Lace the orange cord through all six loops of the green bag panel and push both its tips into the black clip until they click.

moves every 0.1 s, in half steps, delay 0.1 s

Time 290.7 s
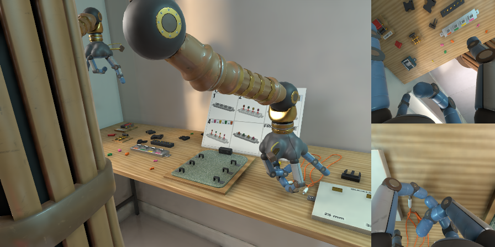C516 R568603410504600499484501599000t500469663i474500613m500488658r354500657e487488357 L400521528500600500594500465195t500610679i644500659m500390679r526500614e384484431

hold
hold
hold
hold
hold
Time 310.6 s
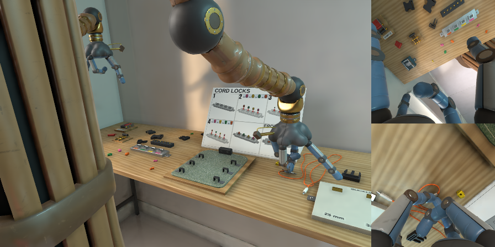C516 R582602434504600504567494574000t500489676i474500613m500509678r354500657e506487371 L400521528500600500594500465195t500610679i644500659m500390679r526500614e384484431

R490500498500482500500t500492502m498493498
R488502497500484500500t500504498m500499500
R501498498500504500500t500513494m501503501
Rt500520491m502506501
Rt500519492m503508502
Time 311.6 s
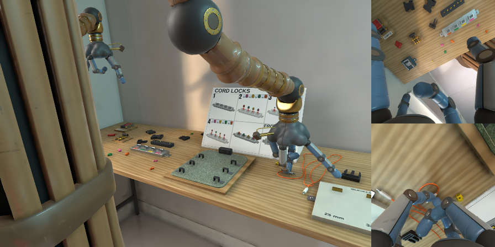C516 R581602434504600504561494579000t500492675i474500613m500511678r354500657e505487371 L400520528500600500594500465195t500610679i644500659m500390679r526500614e384484431

Rm500496499
Rm500495499
hold
Rt500503498
Rt500507495m500500499
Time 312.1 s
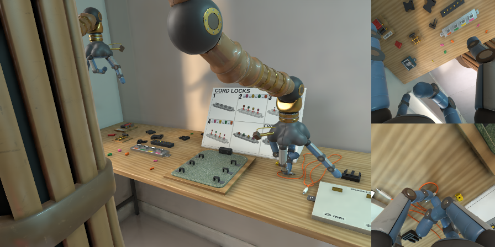C516 R581602434504600505561494579000t500487677i474500613m500506677r354500657e505487371 L400520528500600500594500465195t500610679i644500659m500390679r526500614e384484431

Rt500510493m500502499
Rt500510492m500505500
Rt500505497m500502500
Rt500497503m500499500
Rt500493506
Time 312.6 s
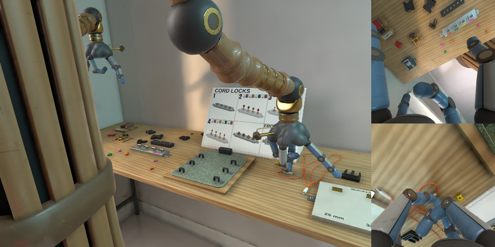C516 R581602434504600504561494579000t500495671i474500613m500511678r354500657e505487371 L400521528500600500594500465195t500610679i644500659m500390679r526500614e384484431

Rt500490507m500497499
Rt500488508
Rt500492505
Rt500499501
Rt500505496m500499500
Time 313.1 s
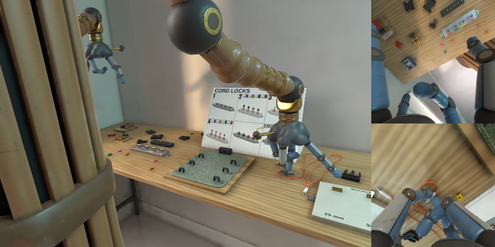C516 R581602434504600504561494579004t500485679i474500613m500508677r354500657e505487371 L400521528500600500594500465195t500610679i644500659m500390679r526500614e384484431

Rt500507495
Rt500506495
Rt500502498
Rt500501499m500498499
Rt500498502
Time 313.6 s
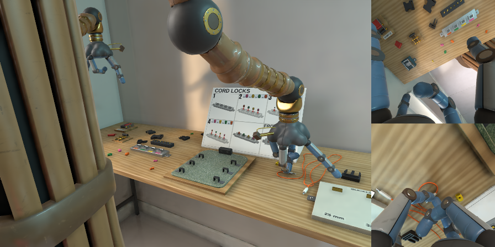C516 R581602434504600504561494579000t500491674i474500613m500508678r354500657e505487371 L400520528500600500594500465195t500610679i644500659m500390679r526500614e384484431

Rt500497503m500499499
Rt500497503
hold
Rt500501499
Rt500504496
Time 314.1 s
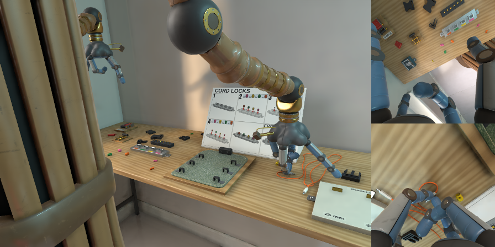C516 R581602434504600504561494579000t500488677i474500613m500507677r354500657e505487371 L400520528500600500594500465195t500610679i644500659m500390679r526500614e384484431

Rt500506495
Rt500506495m500500501
Rt500502499
Rt500497503m500499500
Rt500495504
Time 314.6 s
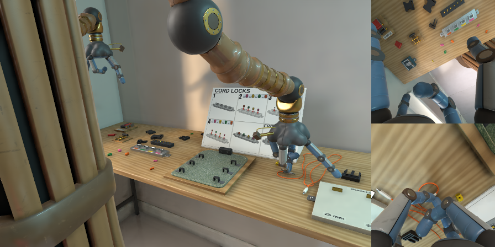C516 R581602434504600504561494579000t500492673i474500613m500509678r354500657e505487371 L400520528500600500594500465195t500610679i644500659m500390679r526500614e384484431

Rt500495504
hold
Rt500500501
Rt500503498
Rt500506495
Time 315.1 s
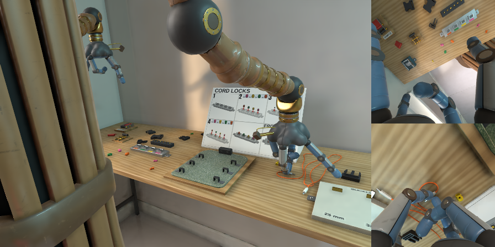C516 R581602434504600504561494579000t500488677i474500613m500508678r354500657e505487371 L400521528500600500594500465195t500610679i644500659m500390679r526500614e384484431

hold
Rt500504495
Rt500503496m500499498
R496498499500496500500t500502497m500497497
R494498498500490500500t500498503m500498498
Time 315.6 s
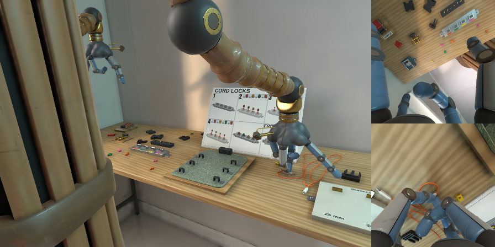C516 R581602434504600504561494579000t500493671i474500613m500509677r354500657e505487371 L400520528500600500594500465195t500610679i644500659m500390679r526500614e384484431

R491500496500486500500t500495506m500499500
R501498498500502500500t500495506
Rt500496504
Rt500499501m500499500
R498500499
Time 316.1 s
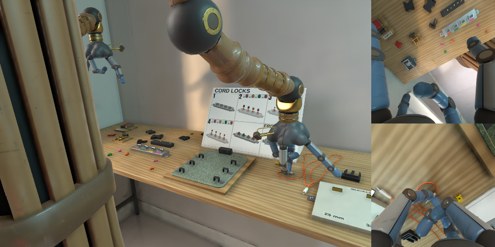C516 R581602434504600504559494581001t500488677i474500613m500508677r354500657e505487371 L400520528500600500594500465195t500610679i644500659m500390679r526500614e384484431

hold
hold
R491498496500492500500
R485498494500484500500
R485498494500482500500
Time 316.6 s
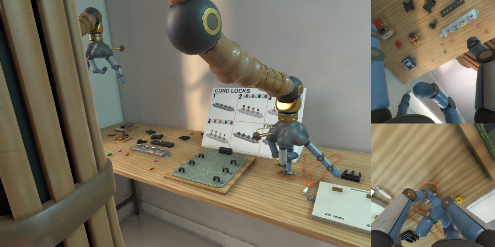C516 R580602434503600504555494583001t500487677i474500613m500508677r354500657e504487371 L400520528500600500594500465195t500610679i644500659m500390679r526500614e384484431

R488498497500482500500
R490500498500482500500
R491500496500482500500
R491500496500482500500
R489500496500484500500
